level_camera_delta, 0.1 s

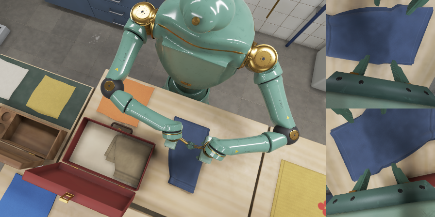R 60 993 142, 11 99 -5, -38 0 -92, 60. L 184 992 91, -11 99 5, 38 -1 92, 60. Base. Camera 1060, 0 96 29, 100 0 0

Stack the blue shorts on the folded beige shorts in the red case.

R503517499500500500500 L502516499500500500500
